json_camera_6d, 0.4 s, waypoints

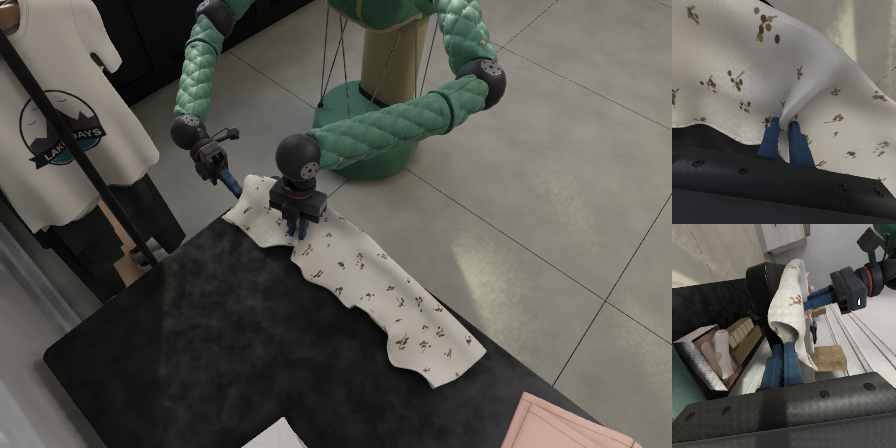R -235 -77 1062, 65 73 -21, 16 -40 -90, 3. L -85 17 976, -8 68 73, 93 32 -20, 14. Camera 1680, 2 -55 -84
{"right": {"position": [-0.235, -0.077, 1.062], "rotation": [0.746, -0.547, 0.381, 0.164, -0.404, -0.900], "gripper": 0.003}, "left": {"position": [-0.085, 0.017, 0.976], "rotation": [0.369, -0.663, 0.652, 0.926, 0.322, -0.198], "gripper": 0.014}}

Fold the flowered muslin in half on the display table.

{"right": {"position": [-0.235, -0.076, 1.063], "rotation": [0.751, -0.544, 0.375, 0.164, -0.396, -0.903], "gripper": 0.000}, "left": {"position": [-0.094, 0.015, 0.978], "rotation": [0.370, -0.663, 0.651, 0.926, 0.323, -0.198], "gripper": 0.007}}
